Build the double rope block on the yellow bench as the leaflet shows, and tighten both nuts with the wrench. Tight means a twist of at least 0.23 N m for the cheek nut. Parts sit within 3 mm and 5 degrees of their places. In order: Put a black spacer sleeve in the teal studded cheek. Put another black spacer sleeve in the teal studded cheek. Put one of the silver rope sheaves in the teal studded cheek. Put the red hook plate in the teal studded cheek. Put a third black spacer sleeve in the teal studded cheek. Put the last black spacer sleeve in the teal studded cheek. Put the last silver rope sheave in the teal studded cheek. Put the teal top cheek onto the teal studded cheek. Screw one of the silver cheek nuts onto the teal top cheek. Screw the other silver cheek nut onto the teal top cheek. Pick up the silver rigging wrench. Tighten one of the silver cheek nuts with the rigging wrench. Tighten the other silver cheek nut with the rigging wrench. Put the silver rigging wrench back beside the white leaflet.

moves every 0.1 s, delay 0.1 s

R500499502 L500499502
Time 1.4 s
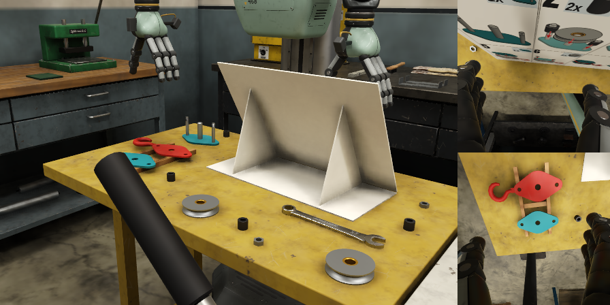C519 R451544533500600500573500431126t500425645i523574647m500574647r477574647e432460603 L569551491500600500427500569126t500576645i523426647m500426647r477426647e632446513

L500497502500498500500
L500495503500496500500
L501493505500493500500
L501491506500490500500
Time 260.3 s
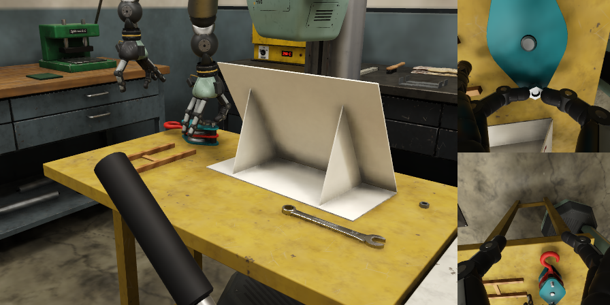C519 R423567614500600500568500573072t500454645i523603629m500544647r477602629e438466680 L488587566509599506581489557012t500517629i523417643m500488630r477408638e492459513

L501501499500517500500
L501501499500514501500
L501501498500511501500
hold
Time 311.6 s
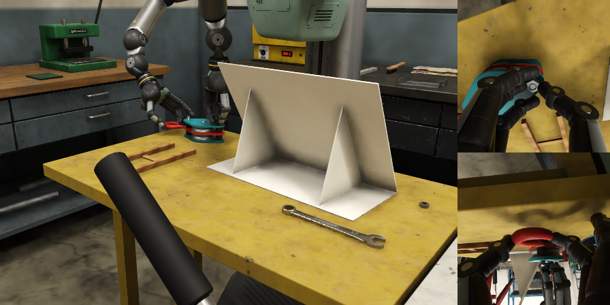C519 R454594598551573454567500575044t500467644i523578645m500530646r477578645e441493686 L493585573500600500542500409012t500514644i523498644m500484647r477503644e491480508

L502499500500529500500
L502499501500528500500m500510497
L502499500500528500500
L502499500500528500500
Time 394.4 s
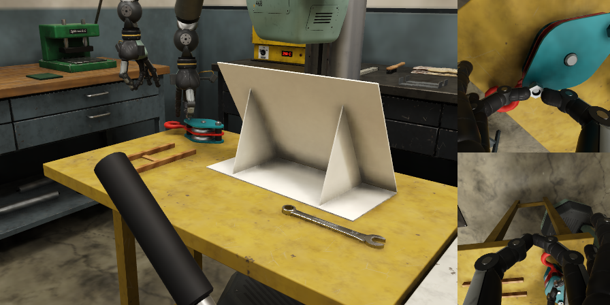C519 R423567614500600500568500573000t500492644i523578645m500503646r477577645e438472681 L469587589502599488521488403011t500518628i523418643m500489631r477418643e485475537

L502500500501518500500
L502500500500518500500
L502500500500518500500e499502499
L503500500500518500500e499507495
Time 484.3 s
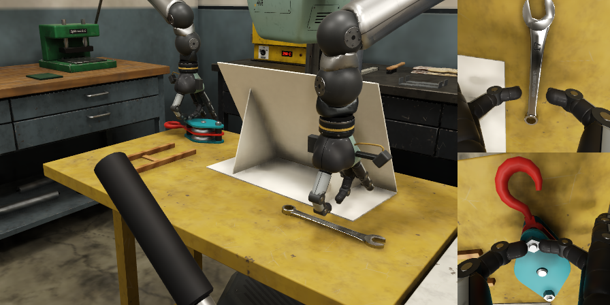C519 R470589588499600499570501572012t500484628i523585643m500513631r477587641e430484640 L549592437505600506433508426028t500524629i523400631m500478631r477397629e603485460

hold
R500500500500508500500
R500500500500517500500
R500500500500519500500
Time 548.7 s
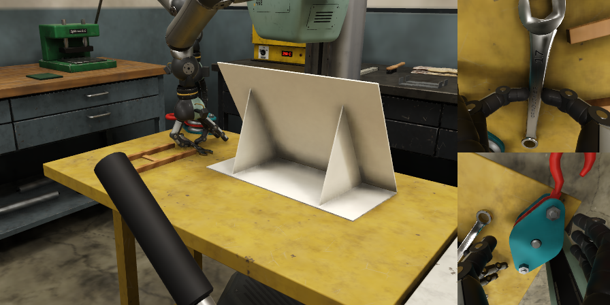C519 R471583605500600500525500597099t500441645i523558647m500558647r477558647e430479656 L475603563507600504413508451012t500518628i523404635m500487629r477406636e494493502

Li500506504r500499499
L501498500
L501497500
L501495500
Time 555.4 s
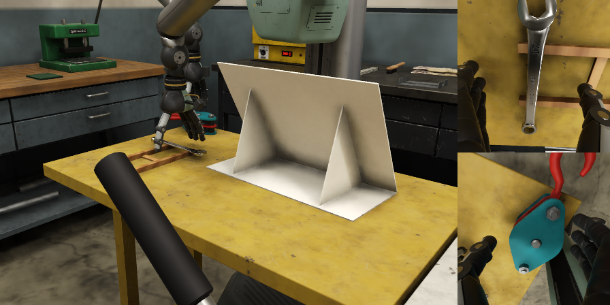C519 R471583605500600500525500597099t500441645i523558647m500558647r477558647e430479656 L464594549500600500433500426126t500571646i523425646m500428647r477426648e499487493

Lt500499500i500503501m500501500r500501500
Lt500495500i500506501m500505500r500505500
Lt500491500i500509501m500509500r500509500
Lt500490500i500511500m500510500r500511500
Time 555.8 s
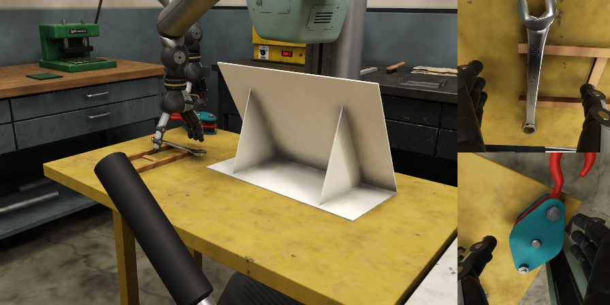C519 R471583605500600500525500597099t500441645i523558647m500558647r477558647e430479656 L464594549500600500433500426124t500571646i523430647m500430647r477429647e499487493

Lt500491499i500510499m500511499r500511499
Lt500493499i500510499m500511499r500510499
Lt500494500i500510500m500511500r500510500
Lt500494499i500510500m500510500r500510500
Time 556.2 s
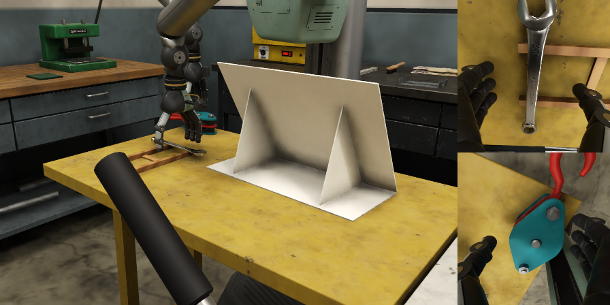C519 R471583605500600500525500597099t500441645i523558647m500558647r477558647e430479656 L464594549500600500433500426100t500561645i523444646m500444646r477443646e499487493

Lt500493499i500511500m500511500r500511500
Lt500492499i500512500m500511500r500512500
Lt500491500i500512500m500512500r500512500
Lt500491500i500512500m500512500r500512500
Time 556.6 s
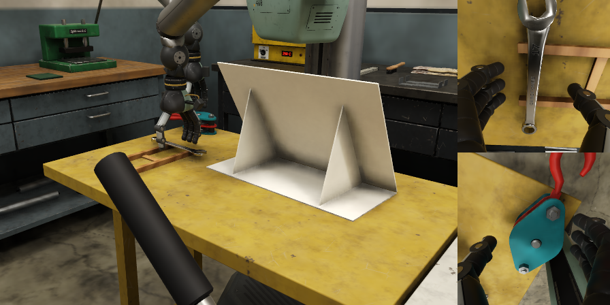C519 R471583605500600500525500597099t500441645i523558647m500558647r477558647e430479656 L464594549500600500433500426080t500554645i523456647m500456647r477456646e499487493

Lt500490500i500512500m500512500r500512500
Lt500490500i500512500m500512500r500512500
Lt500490500i500512500m500512500r500512500
Lt500490500i500507500m500510500r500511500
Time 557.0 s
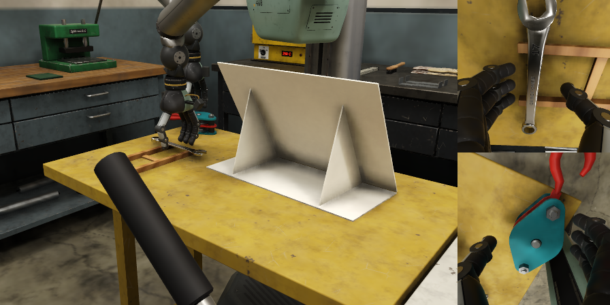C519 R471583605500600500525500597099t500441645i523558647m500558647r477558647e430479656 L464594549500600500433500426056t500544645i523470647m500470647r477469647e499487493

Lt500489500i500505500m500505500r500505500
Lt500488500i500504500m500504500r500504500
Lt500488500m500502500
Lt500498500i500501500m500501500r500501500
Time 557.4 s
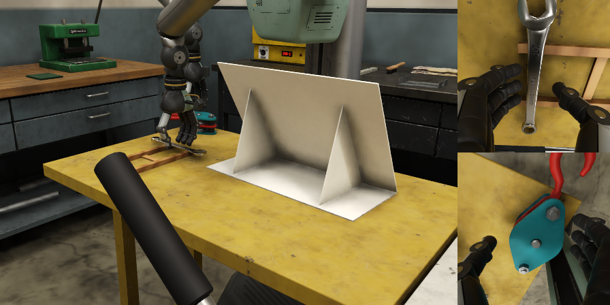C519 R471583605500600500525500597099t500441645i523558647m500558647r477558647e430479656 L464594549500600500433500426037t500532645i523477647m500477647r477477646e499487493

Lt500497499i500503499m500503499r500503499
Lt500498500i500501500m500501500r500501500
Lt500495500
Lm500499500
Lt500499500
Lt500497499i500502500m500502500r500502500
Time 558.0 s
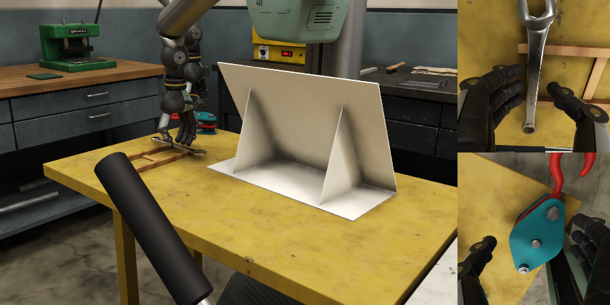C519 R471583605500600500525500597099t500441645i523558647m500558647r477558647e430479656 L464594549500600500433500426029t500526645i523479647m500479646r477479646e499487493

Lt500499500i500499500m500499500r500499500
Lt500498500i500501500m500501500r500501500
Li500499500m500499500r500499500
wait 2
L502501500
L502504500500500499500
L502505500501500499500
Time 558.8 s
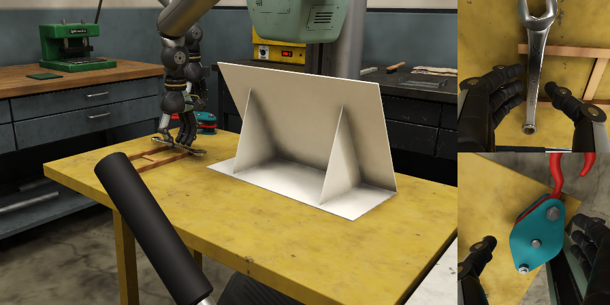C519 R471583605500600500525500597099t500441645i523558647m500558647r477558647e430479656 L465595549500600500433500426027t500523645i523479647m500479646r477479646e499487493

L501504501501500499500
L501503500
hold
L502500500
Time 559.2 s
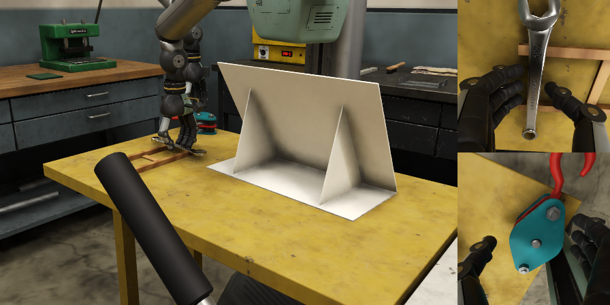C519 R471583605500600500525500597099t500441645i523558647m500558647r477558647e430479656 L465597549501600501433502426027t500523645i523479647m500479646r477479646e499489494

hold
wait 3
L501500500t500499500i500502500m500501500r500501500
Lt500496500i500505500m500504500r500505500
hold
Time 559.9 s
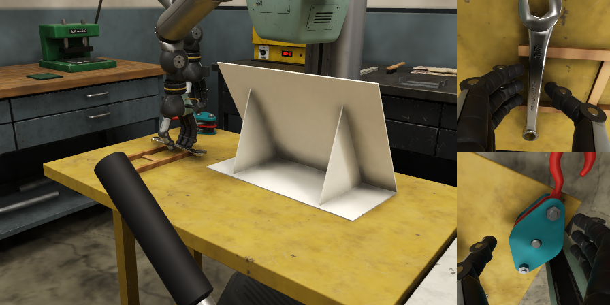C519 R471583605500600500525500597099t500441645i523558647m500558647r477558647e430479656 L465597549501600501433502426026t500523645i523479647m500479646r477479646e499489494

Lt500496500i500505500m500504500r500505500
Lt500496500i500505500m500505500r500505500
Lt500496500i500505500r500505500
Lt500501500i500505500m500505500r500505500
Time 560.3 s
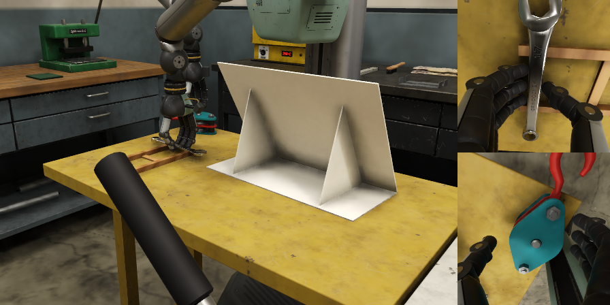C519 R471583605500600500525500597099t500441645i523558647m500558647r477558647e430479656 L465597549501600501433502426017t500519645i523485647m500484646r477485647e499489494

Lt500501500i500500499m500505500r500501500
Li500500499m500505500
Lt500498500i500502500m500500499r500501500
Lt500492498i500505499m500502499r500504499
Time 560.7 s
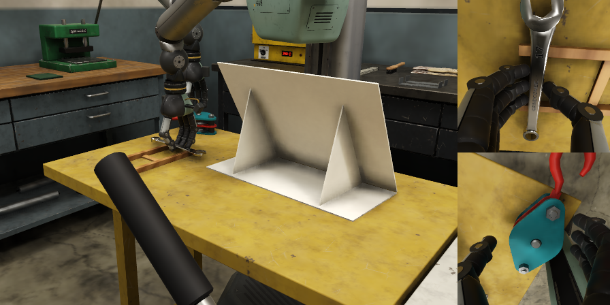C519 R471583605500600500525500597099t500441645i523558647m500558647r477558647e430479656 L465597549501600501433502426015t500520645i523486647m500487647r477487647e499489494

Lt500486495i500508498m500505498r500507498
Lt500483493i500509496m500508497r500509496
hold
Li500510497m500509497r500509497
Lm500508497r500509497
R501501500 L502497500
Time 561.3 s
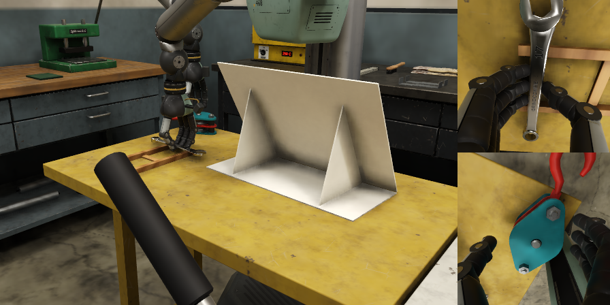C519 R471583605500600500525500597099t500441645i523558647m500558647r477558647e430479656 L465597549501600501433502426013t500518645i523487646m500488646r477488646e499489494

R501504500 L501494499
R502507501 L500492499
R502510501 L500492499
R501511501 L499493497
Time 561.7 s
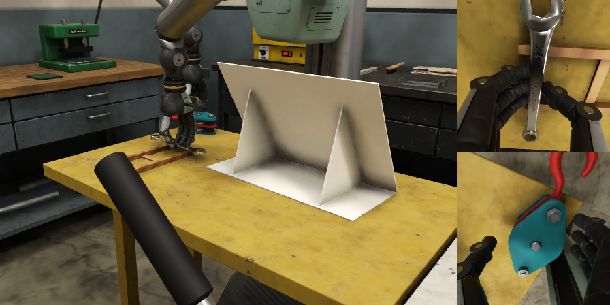C519 R471585605500600500525500597099t500441645i523558647m500558647r477558647e430480656 L465596549501600501433502426013t500518645i523488647m500488646r477488647e499488493

R501510500 L496495494
R501510500 L495497493
R501510500 L495498493
R502509500 L495498493
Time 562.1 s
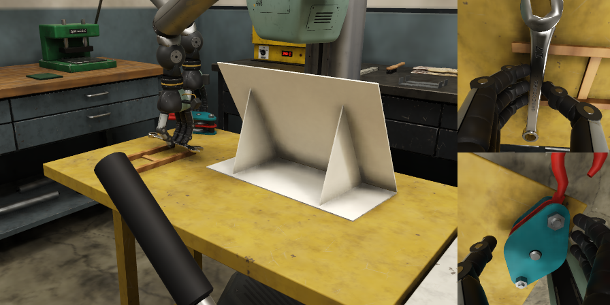C519 R471590606500600500525500597099t500441645i523558647m500558647r477558647e430484656 L463594547501600501433502426013t500518645i523488647m500488646r477488647e499486493

R502508500 L495498493
R501505500 L496498495
R501503500 L498498496
hold
